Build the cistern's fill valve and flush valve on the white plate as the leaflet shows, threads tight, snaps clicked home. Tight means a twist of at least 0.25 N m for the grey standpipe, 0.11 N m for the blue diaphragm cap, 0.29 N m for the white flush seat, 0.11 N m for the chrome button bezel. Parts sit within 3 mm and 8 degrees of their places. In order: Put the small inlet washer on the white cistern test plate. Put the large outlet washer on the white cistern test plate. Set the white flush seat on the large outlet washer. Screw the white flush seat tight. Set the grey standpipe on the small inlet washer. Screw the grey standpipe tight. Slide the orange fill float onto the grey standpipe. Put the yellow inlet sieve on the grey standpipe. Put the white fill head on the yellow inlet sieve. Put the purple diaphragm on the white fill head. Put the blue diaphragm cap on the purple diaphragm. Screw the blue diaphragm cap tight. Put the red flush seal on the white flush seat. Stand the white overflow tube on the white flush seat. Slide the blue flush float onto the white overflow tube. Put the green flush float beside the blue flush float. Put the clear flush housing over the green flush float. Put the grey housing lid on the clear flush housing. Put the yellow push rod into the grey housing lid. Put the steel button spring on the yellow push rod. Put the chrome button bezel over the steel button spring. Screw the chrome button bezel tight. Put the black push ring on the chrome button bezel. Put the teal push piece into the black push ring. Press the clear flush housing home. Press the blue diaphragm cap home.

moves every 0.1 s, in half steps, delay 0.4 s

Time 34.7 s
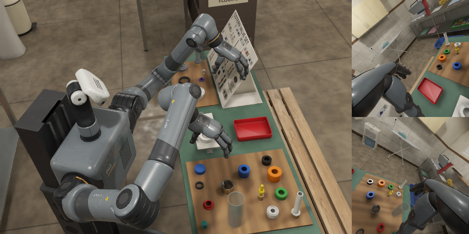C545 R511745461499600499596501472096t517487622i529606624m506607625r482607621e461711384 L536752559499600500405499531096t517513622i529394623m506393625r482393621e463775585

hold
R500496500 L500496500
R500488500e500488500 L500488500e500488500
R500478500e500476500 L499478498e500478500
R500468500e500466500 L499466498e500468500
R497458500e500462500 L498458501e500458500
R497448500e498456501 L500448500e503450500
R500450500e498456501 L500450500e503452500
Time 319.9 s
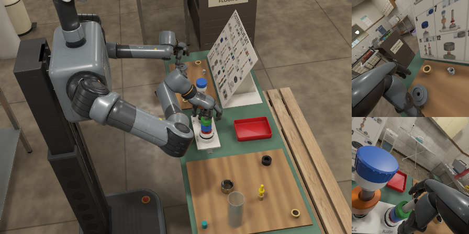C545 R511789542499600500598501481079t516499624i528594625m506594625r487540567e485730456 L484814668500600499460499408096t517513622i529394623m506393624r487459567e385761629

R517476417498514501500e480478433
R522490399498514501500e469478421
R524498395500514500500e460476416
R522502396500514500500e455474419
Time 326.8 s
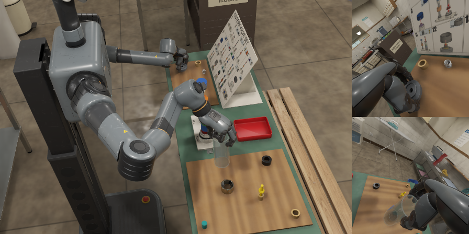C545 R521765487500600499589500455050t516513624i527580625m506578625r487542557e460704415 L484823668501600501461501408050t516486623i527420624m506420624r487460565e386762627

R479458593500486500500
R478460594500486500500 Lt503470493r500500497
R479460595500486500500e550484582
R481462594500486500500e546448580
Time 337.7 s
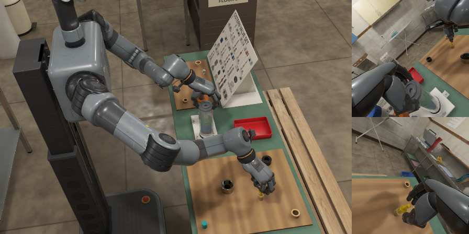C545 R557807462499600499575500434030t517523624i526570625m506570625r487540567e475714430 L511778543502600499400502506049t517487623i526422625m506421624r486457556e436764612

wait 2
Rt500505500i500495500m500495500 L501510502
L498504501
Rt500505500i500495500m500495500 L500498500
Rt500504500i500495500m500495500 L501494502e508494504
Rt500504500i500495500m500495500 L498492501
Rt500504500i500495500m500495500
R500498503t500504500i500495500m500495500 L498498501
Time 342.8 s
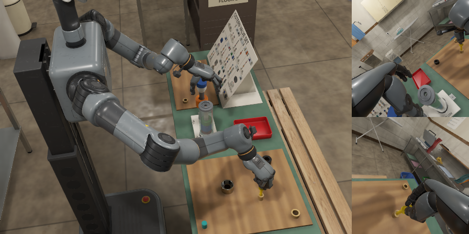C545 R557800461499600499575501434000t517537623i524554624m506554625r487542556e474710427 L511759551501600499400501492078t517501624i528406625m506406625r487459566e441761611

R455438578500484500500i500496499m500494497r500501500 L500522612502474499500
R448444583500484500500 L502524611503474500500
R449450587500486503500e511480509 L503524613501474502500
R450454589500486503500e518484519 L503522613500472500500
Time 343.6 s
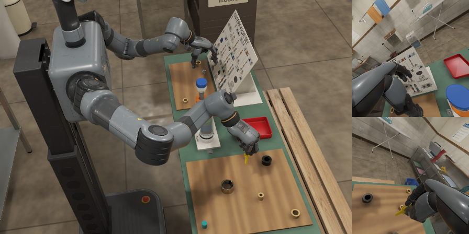C545 R544776483499600499585500447000t517537623i524554624m506553624r486543556e472700425 L512763597500600499410500456078t517501624i528406625m506406625r487459566e424761626

R447454588500484500500e530490543 L500548598501474502500e472496510
R449456587500484500500e531490544 L499558593503474500500
R452456588501486502500e532490553 L502566589502472499500
R452456588501486502500e532490563 L501576582500472500500
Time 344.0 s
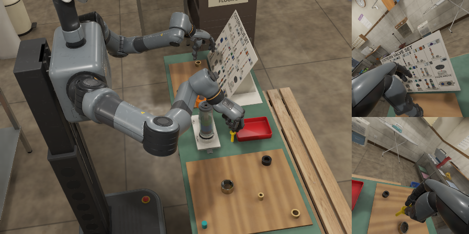C545 R533766503499600499591500458000t517537623i524554624m506553624r486543556e477698431 L512769621500600499421500439078t517501624i528406625m506406625r487459566e415760630

R450460589500484500500e531490569 L502586569500474500500
R452468585500486500500e528490568 L501594558502474499500
R463488565500488500500 L500602542502474499500
R475506542500492500500 L500602527502476499500
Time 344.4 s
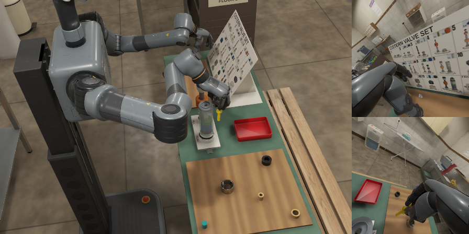C545 R520755524499600499595500469000t517537623i524554624m506553624r486543556e486695444 L512783644500600499437499423078t517501624i528406625m506406625r487459566e410761631

R488508518501496502500 L501584512502480499500
R496502505501498502500 L502560499500486500500
L502530496
R499500498 L500510497502498499500
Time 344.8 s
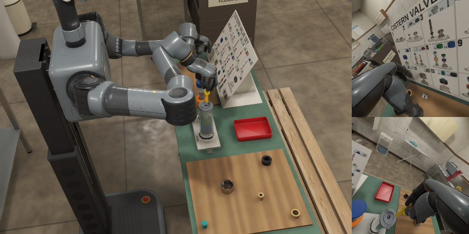C545 R511750540500600498598500479000t517537623i524554624m506553624r486543556e491695456 L512803655500600499453499412078t517501624i528406625m506406625r487459566e411763627

hold
R500500500
hold
hold
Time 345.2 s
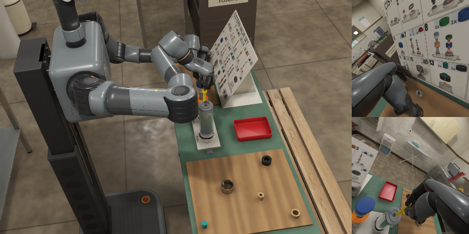C545 R510751542499600499598500480000t517537623i524554624m506553624r486543556e491695457 L512814656500600499460499408078t517501624i528406625m506406625r487459566e412765625

R499500498 L500498497
hold
R499498498
hold
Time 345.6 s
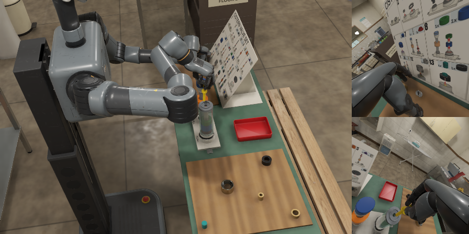C545 R510751542499600499598500480000t517537623i524554624m506553624r486543556e491695456 L512814656500600499461499408078t517501624i528406625m506406625r487459566e412765624

hold
hold
R501512502500500497500 L500508500t500494500i500505500m500506500
R502522503501500494500 L500516500t500489500i499511500m500511500
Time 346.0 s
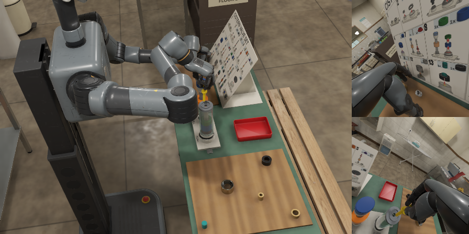C545 R510751542499600499598500480000t517537623i524554624m506553624r486543556e491695456 L512814656500600499461500408078t517501624i528406625m506406625r487459566e412765624

R502526503 L500522500t500488500i499512500m500512500
R503524500 L498524501t500488500i499511500m500512500
R502520499 L498524501t500489500i499512500m500511500
R500516500 L500522500t500491500i500505500m500505500
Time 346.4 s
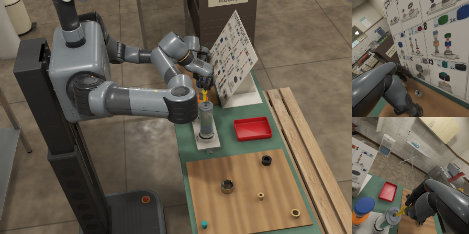C545 R511753542501600499598499480000t517537623i524554624m506553624r486543556e491696457 L512816656500600499461499408068t517496624i527411625m506411625r487459566e412765624

L500520500t500498500i500505500m500505500
R500502500 L498516501t500498500
L498512501i500503500
L500508500t501489498i499507499m500506498r500500498
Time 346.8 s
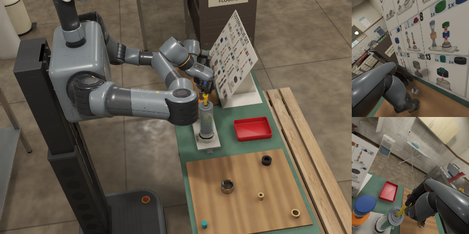C545 R511757542502600499598498480000t517537623i524554624m506553624r486543556e491698457 L512820656500600499461499408043t517484624i526424625m506424625r487459566e412766623

Lt500499500i500501500m500501500r500500501
Li500499500m500499500
Lt499504501
hold
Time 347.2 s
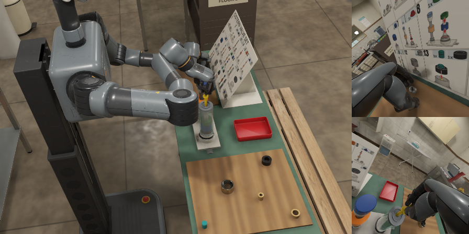C545 R511758542502600499598498480000t517537623i524554624m506553624r486543556e491699457 L512823656500600499461499408037t517481624i526427625m506427625r487459566e413766623

hold
hold
hold
R498498501
hold
